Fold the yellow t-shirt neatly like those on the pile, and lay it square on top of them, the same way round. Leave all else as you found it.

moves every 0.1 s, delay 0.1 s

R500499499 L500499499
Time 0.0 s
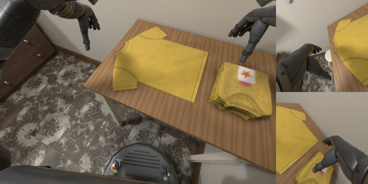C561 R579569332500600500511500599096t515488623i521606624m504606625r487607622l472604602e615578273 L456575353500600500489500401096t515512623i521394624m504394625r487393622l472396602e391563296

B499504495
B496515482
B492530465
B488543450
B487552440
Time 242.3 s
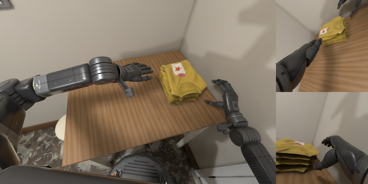C555 R590624339473551582518419556089t515495624i521599625m504600625r488600622l473598606e606613210 L496612340503599516428513432030t555396574i527356597m505347602r482355597l460378585e400581303

R504502506503498487500
R504502507503499487500
R503502507503499487500t500501500i500499500r500499500l500501500
R503502507502499488500
R503502508503499488500
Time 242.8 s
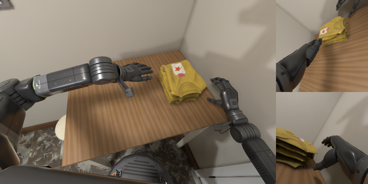C555 R592625343483551584498414551090t515494624i521599625m504599625r488600622l472598605e610611214 L496612340503599516428513432030t555396574i527356597m505347602r482355597l460378585e400581303

R501503508503499488500
R500503508502499489500t500501500m500499500
R500503508502499491500
R499503509502499494500
R498503512501499497500
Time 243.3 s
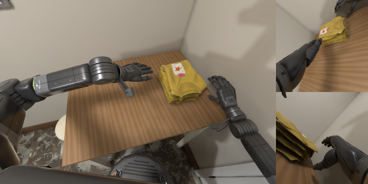C555 R593627348492549587478414547087t515496624i521598625m504598625r488599622l472599605e612610219 L496612340503599516428513432030t555396574i527356597m505347602r482355597l460378585e400581303

R497504514500500499500
R496504515
R496504513
R498501508
hold
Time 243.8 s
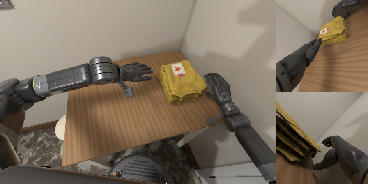C555 R592630355493549587476415546087t515496624i521598625m504598625r488599622l472599605e611612227 L496612340503599516428513432030t555396574i527356597m505347602r482355597l460378585e400581303

hold
R499499499
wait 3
R499500499
hold
R500499499
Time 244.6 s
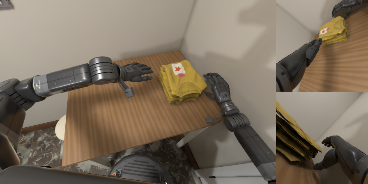C555 R592630355493549587476415546087t515496624i521598625m504598625r488599622l472599605e611612227 L496612340503599516428513432030t555396574i527356597m505347602r482355597l460378585e400581303

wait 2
R499499501
R499499502
R499499504500501500500i500499500r500499500
R499498505500502500500
R499498505
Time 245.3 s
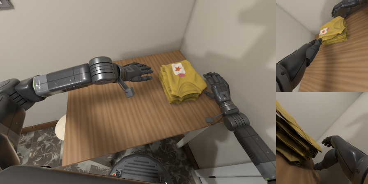C555 R592630356493549587477415546087t515496624i521598625m504598625r488599622l472599605e610613228 L496612340503599516428513432030t555396574i527356597m505347602r482355597l460378585e400581303

R498498505500501499500
R498499506500502499500m500499500l500499500
R499498506500502500500
R499498505500502500500
R498498505500502500500l500498501
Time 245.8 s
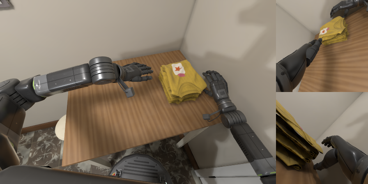C555 R591629359496549587477415547086t515496624i521597625m504598625r488598622l472598605e608615230 L496612340503599516428513432030t555396574i527356597m505347602r482355597l460378585e400581303

R498498505500502500500t500501500m500499500r500499500
R499497505500502500500
R499498505500502500500
R498498505500503500500t500501500i500498500r500499500l500501500
R498498505500503500500i500499500
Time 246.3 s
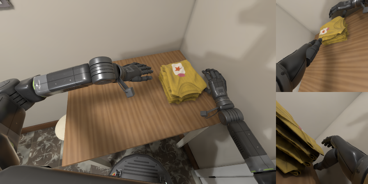C555 R591629362499549587479415548085t515497624i521597625m504597625r488598622l472596606e604618232 L496612340503599516428513432030t555396574i527356597m505347602r482355597l460378585e400581303

R498498505500503500500
R498497505500503500500i500499500m500499500r500499500
R498497505500503500500i500499500
R498496504500503500500i500499500r500498500l500499500
R499496503500503499500t500501500m500499500r500499500
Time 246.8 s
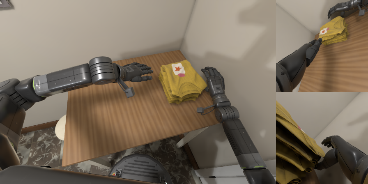C555 R590628365504550587482415550083t515498624i521595625m504596625r488596622l472597606e598622234 L496612340503599516428513432030t555396574i527356597m505347602r482355597l460378585e400581303

R498495502501503499500t500503500i500498500m500497500r500497500l500499501
R498494500501502500500t500503500i500497500m500499500r500494500l500496502
R497494499t500509501i500493501m500497500r500494500l500495502
R497494499t500501500i500499500m500499500r500501500l500499500
R498494499i500499500m500499500r499500500l500499500
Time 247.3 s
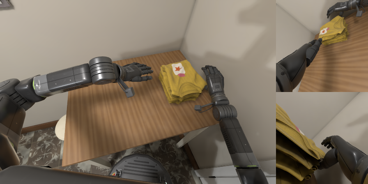C555 R590626366508549587484415550075t515502625i521591625m504594625r488590622l472592608e594624235 L496612340503599516428513432030t555396574i527356597m505347602r482355597l460378585e400581303

R498494498t500498500r500498500l500499501
R498494498t500505500i500496500m500498500r500495500l500496501
R499493499t500502500i500499500m500497500r501500500l500501500
R499493499t500504500i500497500m500498500r500497500l500497501
R500494498t500500499i500499500m500498500r500501500l500501500
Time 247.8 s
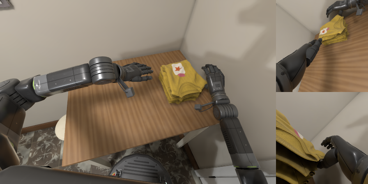C555 R589623365508549587484415550069t515505625i521588625m504591625r488588622l472590609e593624234 L496612340503599516428513432030t555396574i527356597m505347602r482355597l460378585e400581303

R499494498500499502500t500503500i500497500r500496500l500496501
R499493498500498503500t499500500i500499500m500498500r499500500l500499500
R499494498500498503500m500497500r499500500l501500500
R499496499500499503500m499500500r500499500l501500500
R499497499500499503500t500505500i500497500m500499500r501495500l500496500
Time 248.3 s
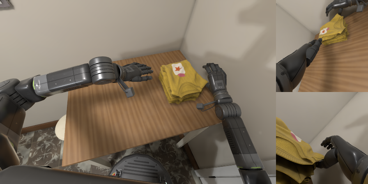C555 R588620365504549587486414549066t515506625i521586625m504588625r487587622l472589609e595623234 L496612340503599516428513432030t555396574i527356597m505347602r482355597l460378585e400581303

R498497498500499503500t500501500i500498500m500498500r501498500l500499500
R496497497500499501500t500501500m500499500r500498500l500498500
R495498497t500506500i500496500m500497500r500496500l500496500
R495498498t500502500i500499500m500496500r499500500l500499500
R495499498t500504500i500497500m500498500r500497500l500497500
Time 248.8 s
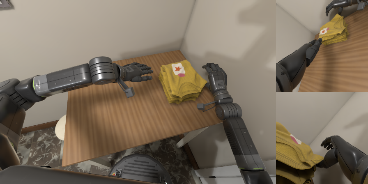C555 R587619364501550587488414549060t515510625i521583625m504586625r488582622l473584610e596623233 L496612340503599516428513432030t555396574i527356597m505347602r482355597l460378585e400581303

R496499498t500499500i500501500m500498500r500502500l500502500
hold
hold
R500499500
hold
R499499499500499501500
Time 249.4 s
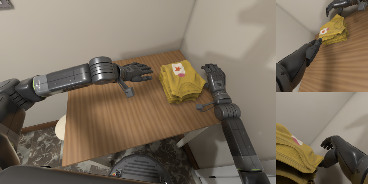C555 R586619363501550587488414549056t515511625i521583625m504583625r487583622l473585610e594624233 L496612340503599516428513432030t555396574i527356597m505347602r482355597l460378585e400581303

R498499499500498502500
R498499499499497503500
R498499499499496504500
R497500499500496504500
R496500498500496504500
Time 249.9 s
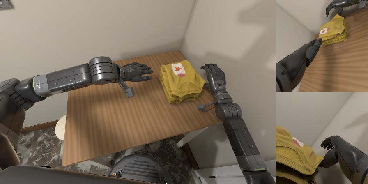C555 R585619363495550586490414550057t515511625i521583625m504583625r487583622l473585610e598622233 L496612340504599516428513432030t555396574i527356597m505347602r482355597l460378585e400581303

R495499498500496505500
R495499498500496505500
R496499498499496504500
R495499498499495504500
R495499498500496504500
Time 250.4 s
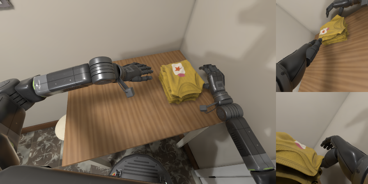C555 R582619362485550585493413550056t514511625i521583625m504583625r488583622l473585610e604618233 L496612340503599516428513432030t555396574i527356597m505347602r482355597l460378585e400581303

R495499498500497504500
R495499498500496504500t501499499
R496499499500496503500
R496500499500497502500
R496500499500498502500t501499500
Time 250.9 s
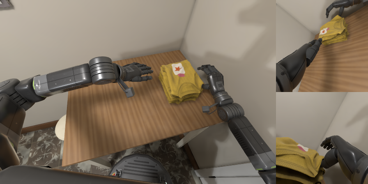C555 R579619361475549584496413549057t515511624i521583625m504583625r488583622l473585610e609614234 L496612340503599516428513432030t555396574i527356597m505347602r482355597l460378585e400581303

hold
R499498499
hold
hold
Rt501499501
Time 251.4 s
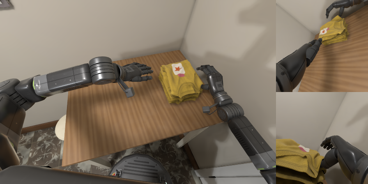C555 R578619361473548583496413549057t515511624i521583625m504583625r488583622l473585610e610613234 L496612340503599516428513432030t555396574i527356597m505347602r482355597l460378585e400581303

hold
R498499499
R497499499500499501500
R496499499500498501500
R495499499500498501500
R494500498500497501500
R494500498500497500500
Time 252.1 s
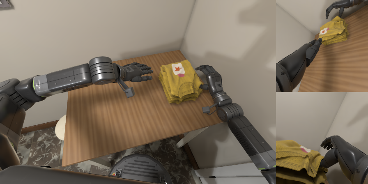C555 R576619361470548582496413549057t515511625i521583625m504583625r488583622l473585610e610613235 L496612340503599516428513432030t555396574i527356597m505347602r482355597l460378585e400581303

R495499499499497500500t502499500e507493503
R494499499499497501500e506493503
R494499498500498501500e505495502
R494500498500498501500e504496502
R495499499500498501500t500499499e503496502
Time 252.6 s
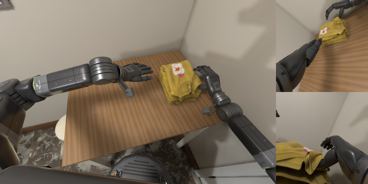C555 R574619360465548580495413550057t516511625i521583625m504583625r488583622l473585610e614609236 L496612340503599516428513432030t555396574i527356597m505347602r482355597l460378585e400581303

R496499499500498501500e503497502
R497499499e502498501
R498499499500499500500t500499500e501499501
hold
hold
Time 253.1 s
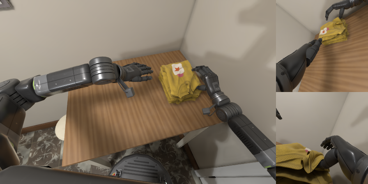C555 R572619360462548579494413549057t515511624i521583625m504583625r488583622l473585610e615608237 L496612340503599516428513432030t555396574i527356597m505347602r482355597l460378585e400581303

hold
Rt500499501
Rt500501501r500497500l500498500
R500499499500501499500t500506500i500497500m500499500r500494500l500494500
R500499498t500503500m500497500r500497500l500499500
R500499498499501499500t500504500i500495500m500495500r500497500l500498500
R500498498t500504500i500495500m500495500r500496500l500497500
R499498498500501499500t500504500i500495500m500495500l500497499
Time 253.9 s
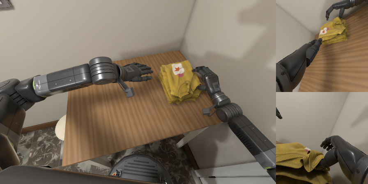C555 R572619359464549579494414550050t515515625i521580625m504580625r488579622l473582610e614609236 L496612340503599516428513432030t555396574i527356597m505347602r482355597l460378585e400581303

R499499498500501498500t500504500i500495500m500495500r500495500l500497499
Rt500504500i500495500m500495500l500496500
R500499498500501499500t500504500i500495500m500495500r500495500l500494500
R500500498t500504500i500496500m500495500r500496500l500494500
R499501498499501499500t500505500i500495500m500495500r500495500l500495500
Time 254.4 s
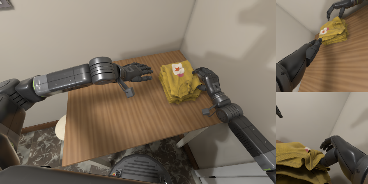C555 R573619358466550580493414551035t515521625i521571625m504572625r488572622l472575609e613610235 L496612340503599516428513432030t555396574i527356597m505347602r482355597l460378585e400581303

R499502498t500505500i500496500m500495500r500496500l500496500
R500502498500501499500t500505500i500495500m500495500r500495500l500495500
R500502498500501498500t500505500i500496500m500496500r500496500l500496500
R499502498t500504499i500498500m500499500r500494500l500494500
R499501498500501499500t501510498i500495499m500498499r500494500l500494500
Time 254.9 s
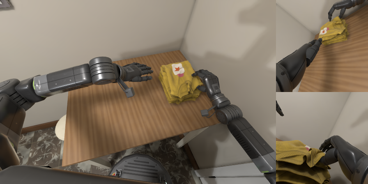C555 R573621358469551580492415552021t515528625i521564625m504564625r488564622l472567609e612611233 L496612340503599516428513432030t555396574i527356597m505347602r482355597l460378585e400581303

R499502498500501499500t501515496i500492498m500496499l500495500
R499502498t501515495i500492497m500495498
R500501498499501499500t501511496i500494498m500495499r500498500l500498500
R500502498i500495499r500498500l500498500
R500501498500501499500
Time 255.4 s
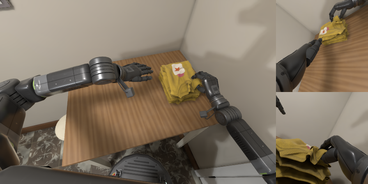C555 R573622357471552580491415552002t516541621i521558624m504559624r488558622l472560609e610613232 L496612340503599516428513432030t555396574i527356597m505347602r482355597l460378585e400581303

Rt501507498i500494499m500498500r500498500l500498500
R499499499500500499500t501508498i499493498r500498500
Rm500497499r500498500l500498500
Rt501509497i499492497m500497499r500498500
R501499500500501500500m500496499l501498500
